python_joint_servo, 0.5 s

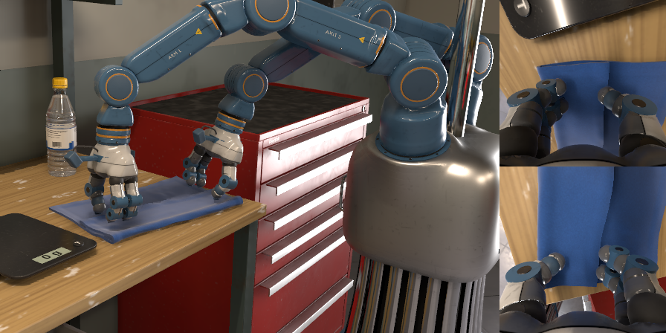R joints -68 87 -16 53 8 39 69, 347 426 925, 18 29 -94, 97 -19 13, 41, tips 0 -34 117, 15 29 117, -16 30 117. L joints 33 52 -32 61 7 52 116, 400 652 923, -4 12 -99, 98 -18 -6, 38, tips 0 31 116, 15 -29 117, -15 -30 117. Torso joints 235. Camera -388 1451 1349, 50 -81 -29, -84 -54 6
right.servo_j([-1.179, 1.518, -0.271, 0.921, 0.135, 0.680, 1.206])
right.gripper.move(0.041)
right.move_thumb(0.000, -0.034, 0.117)
right.move_index(0.015, 0.029, 0.117)
right.move_middle(-0.016, 0.030, 0.117)
left.servo_j([0.584, 0.903, -0.558, 1.060, 0.127, 0.907, 2.023])
left.gripper.move(0.038)
left.move_thumb(0.000, 0.031, 0.116)
left.move_index(0.015, -0.029, 0.117)
left.move_middle(-0.015, -0.030, 0.117)
torso.move(0.235)

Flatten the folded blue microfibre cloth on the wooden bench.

right.servo_j([-0.963, 1.397, -0.178, 0.952, 0.148, 0.604, 0.986])
right.gripper.move(0.055)
right.move_thumb(0.000, -0.040, 0.115)
right.move_index(0.015, 0.038, 0.117)
right.move_middle(-0.016, 0.038, 0.117)
left.servo_j([0.391, 0.948, -0.664, 0.931, 0.047, 0.957, 2.209])
left.gripper.move(0.055)
left.move_thumb(0.000, 0.040, 0.116)
left.move_index(0.015, -0.037, 0.117)
left.move_middle(-0.015, -0.038, 0.117)
